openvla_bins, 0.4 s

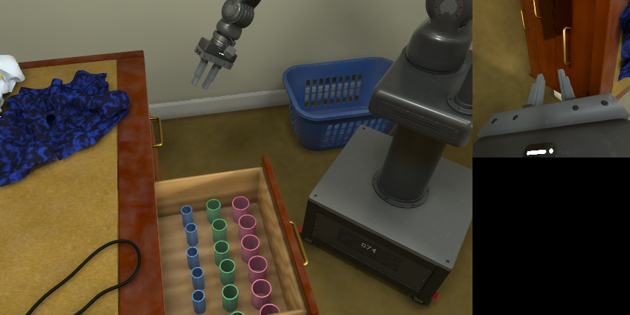R -104 -218 1296, -49 81 33, -74 -18 -65, 29. Camera 977, 0 -69 -73

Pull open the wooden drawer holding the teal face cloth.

95 160 120 105 129 159 67
